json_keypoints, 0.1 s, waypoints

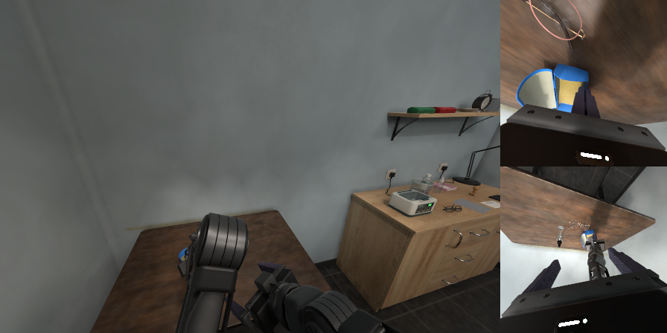R 312 213 287, 30 74 -60, -95 26 -15, 110. L 374 571 27, 13 53 -84, -97 24 0, 2. Camera 51 49 740, 80 48 -35, 52 -86 0
{"right": {"points": [275.8, 124.6, 359.1, 373.6, 196.2, 296.4, 250.0, 230.3, 276.8]}, "left": {"points": [359.0, 507.6, 127.7, 363.6, 573.8, 27.1, 384.9, 568.7, 27.0]}}

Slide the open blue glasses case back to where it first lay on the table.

{"right": {"points": [276.0, 125.4, 360.0, 373.3, 196.3, 296.0, 249.6, 230.4, 277.2]}, "left": {"points": [370.2, 555.6, 126.5, 392.1, 618.1, 25.9, 409.8, 608.7, 25.8]}}
